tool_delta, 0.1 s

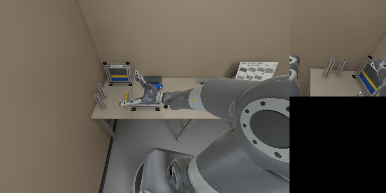R -94 406 402, -93 7 35, 31 -33 89, 152, tips 0 -93 176, 30 120 161, 0 90 178, -30 120 161. Base. Camera 821, 0 76 65, 100 0 0

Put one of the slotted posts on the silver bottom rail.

R515520525499494501500t500500500i500505495m500499500r500505495
